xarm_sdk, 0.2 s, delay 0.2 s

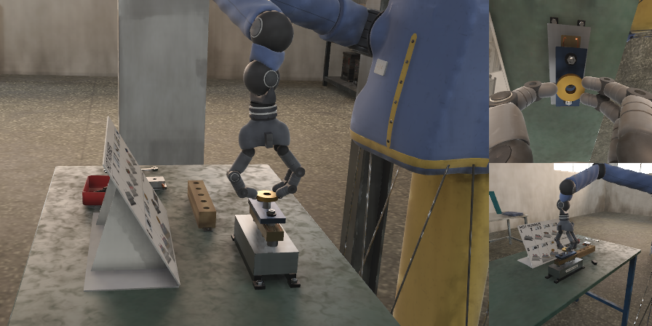R 627 231 157, -10 5 -99, -98 19 10, 38, tips 0 -33 159, 15 27 160, -15 28 161. Base. Camera 1184 1355 604, -39 -88 -29, -92 39 5
arm.set_servo_cartesian([627.1, 231.2, 157.3, 174.1, 1.5, -101.4])
arm.set_gripper_position(210)
arm.move_thumb(0.0, -32.8, 158.8)
arm.move_index(15.2, 27.1, 160.5)
arm.move_middle(-15.2, 27.6, 160.6)
base.move(0.0, 0.0, 0.0)

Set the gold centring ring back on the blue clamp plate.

arm.set_servo_cartesian([625.9, 231.0, 156.0, 174.1, 1.5, -101.4])
arm.set_gripper_position(128)
arm.move_thumb(0.0, -16.8, 151.6)
arm.move_index(15.2, 13.2, 154.4)
arm.move_middle(-15.2, 12.6, 153.6)
base.move(0.0, -0.1, 0.0)
